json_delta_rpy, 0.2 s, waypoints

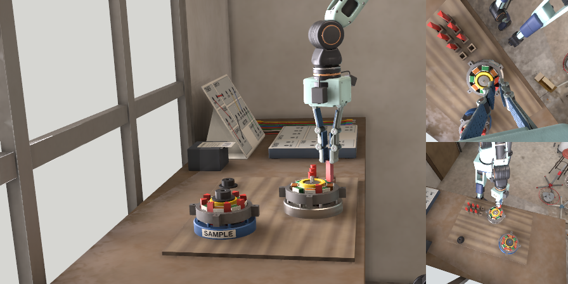R 382 195 154, 0 0 -100, -92 38 0, 13. Base. Camera 272 1652 495, 26 -95 -20, -97 -25 -6

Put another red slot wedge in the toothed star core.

{"arm": {"position": {"x": -0.7, "y": -1.1, "z": -12.7}, "rotation": {"roll": 0.0, "pitch": 0.1, "yaw": 0.1}, "grip": 0.00}, "base": {"forward": -0.1, "left": -0.1, "turn_left": 0.0}}
